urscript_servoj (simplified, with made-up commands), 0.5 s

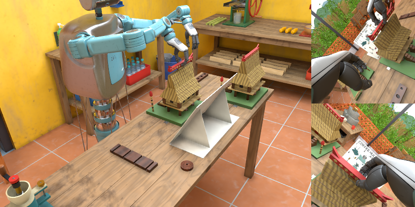R joints 107 8 -92 92 64 -98 103, 521 -4 1068, 0 0 -100, 93 -36 -1, 13, tips 15 32 124, 23 61 126, 6 61 125. L joints 67 52 -37 101 78 -84 -4, 529 263 1072, 0 0 -100, -75 66 0, 36, tips 15 -21 124, 23 -72 125, 6 -72 125. Torso joints 313. Base. Camera 820 -1407 1641, -27 82 -50, 96 28 -5
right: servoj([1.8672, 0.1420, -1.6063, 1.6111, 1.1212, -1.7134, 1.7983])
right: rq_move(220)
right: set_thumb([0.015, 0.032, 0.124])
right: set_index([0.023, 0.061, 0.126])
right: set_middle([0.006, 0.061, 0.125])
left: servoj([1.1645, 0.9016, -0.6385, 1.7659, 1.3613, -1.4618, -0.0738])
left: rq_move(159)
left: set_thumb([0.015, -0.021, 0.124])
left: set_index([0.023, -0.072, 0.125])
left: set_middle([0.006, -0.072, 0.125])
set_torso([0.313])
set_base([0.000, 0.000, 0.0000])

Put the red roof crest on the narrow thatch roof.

right: servoj([1.8632, 0.1462, -1.6188, 1.6458, 1.0854, -1.7038, 1.8240])
right: rq_move(255)
right: set_thumb([0.016, 0.046, 0.120])
right: set_index([0.022, 0.054, 0.124])
right: set_middle([0.006, 0.056, 0.123])
set_base([0.000, 0.000, 0.0001])
